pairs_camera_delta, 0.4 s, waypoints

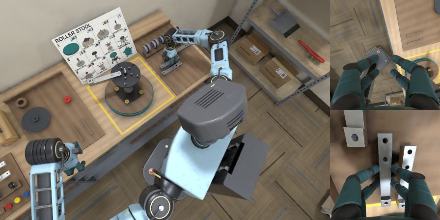R 32 -326 1252, -1 44 90, 64 69 -34, 18, tips 19 -17 130, 19 17 130, -19 17 130, -19 -17 131. L -329 183 687, -8 35 93, -37 -88 29, 26, tips 18 21 131, 19 -21 131, -19 -21 131, -19 21 131. Base. Camera 1861, 9 -35 -93

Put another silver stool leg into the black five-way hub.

R: position x=+1 y=-4 z=-10 grip=-15 thumb thumb_x=+0 thumb_y=+19 thumb_z=-9 index index_x=+0 index_y=-29 index_z=-15 middle middle_x=+0 middle_y=-30 middle_z=-16 ring ring_x=+0 ring_y=+29 ring_z=-16 | L: position x=+0 y=+0 z=+0 rotation rx=+0.1 ry=+0.0 rz=+0.0 grip=+1 index index_x=+0 index_y=+0 index_z=+0 middle middle_x=+0 middle_y=+0 middle_z=-1 ring ring_x=+0 ring_y=+0 ring_z=+0 | base forward=+0 left=+0 turn_left=+0.0
